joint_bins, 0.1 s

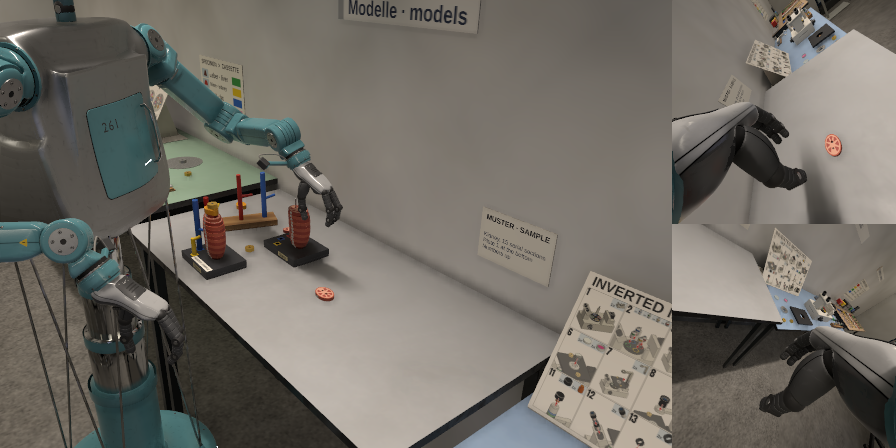R joints -17 58 -5 121 30 -53 36, 367 -370 176, 1 0 -100, 100 0 1, 65, tips 15 7 125, 21 87 126, 4 87 125. L joints 27 37 -39 103 30 -65 26, 485 204 184, 1 0 -100, -96 28 -1, 56, tips 15 -11 124, 21 -82 126, 4 -82 126. Torso joints 489. Base. Camera 851 -1048 750, -22 89 -41, 97 25 0

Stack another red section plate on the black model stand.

128 128 128 128 128 128 128 174 128 128 128 128 128 128 128 128 128 127 120 128 125 114 121 142 149 128 128 128 128 128 128 128 128 128 128 128 128 128
